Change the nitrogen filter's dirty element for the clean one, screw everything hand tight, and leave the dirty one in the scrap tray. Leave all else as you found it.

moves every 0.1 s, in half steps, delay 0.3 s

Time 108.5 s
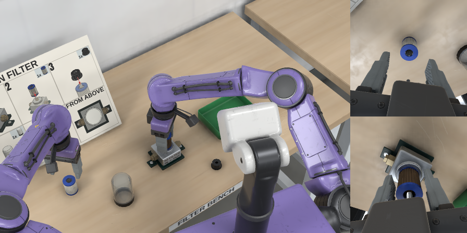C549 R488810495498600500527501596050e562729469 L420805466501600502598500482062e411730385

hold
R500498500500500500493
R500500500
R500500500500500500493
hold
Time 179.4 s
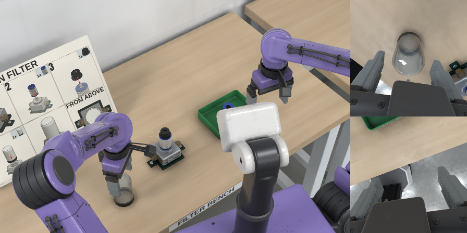C549 R558778500499600501591501541094e621709448 L459805459498600501526499596078e437705391

L500536500500486500500
L500538500500486500497
L500538500500486500500
L500538500500484500500
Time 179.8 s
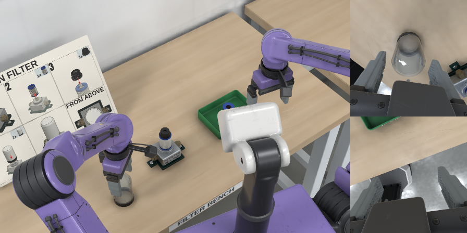C549 R558778500499600501591501541094e621709448 L459807459498600501523499597073e437706393

L498538500500484500500
L500538500500486500500
L498526500502490500500
L500514500502494500503
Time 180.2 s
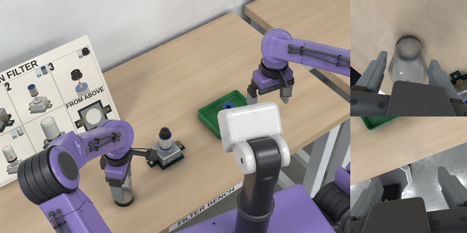C549 R558778500499600501591501541094e621709448 L459814459498600501515500599070e438707396

hold
L500500498500500500495
L500500500
L500500500
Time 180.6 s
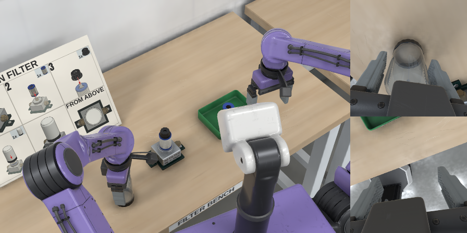C549 R558778500499600501591501541094e621709448 L459818459498600501509499600073e439708398

hold
hold
L500500500500500500460
L500500500500500500460
